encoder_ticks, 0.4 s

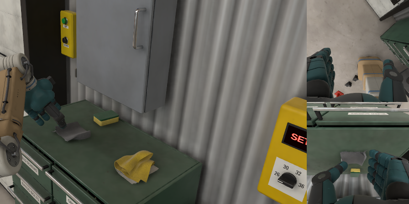R joints 18 18 105 -3 -100 -42, 567 -388 83, 38 -34 -86, 70 71 4, 65, tips 0 -47 180, 43 45 183, 14 45 183, -14 45 183, -43 45 183. L joints 49 11 45 13 -92 95, 656 242 -13, 0 0 -100, 0 -100 0, 156, tips 0 97 180, 43 -93 183, 14 -93 183, -14 -93 183, -43 -93 183. Torso joints 680. Camera -474 -667 634, 91 -8 -40, -4 -99 9
2258,2255,3244,2015,905,1568,65,0,-47,180,43,45,183,14,45,183,-14,45,183,-43,45,183,2604,2174,2560,2196,999,3133,156,0,97,180,43,-93,183,14,-93,183,-14,-93,183,-43,-93,183,680

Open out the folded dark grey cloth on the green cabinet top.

2383,2342,3047,2226,842,1597,56,0,-43,180,43,40,183,14,40,183,-14,40,183,-43,40,183,2601,2174,2565,2196,996,3134,156,0,97,180,43,-93,183,14,-93,183,-14,-93,183,-43,-93,183,680
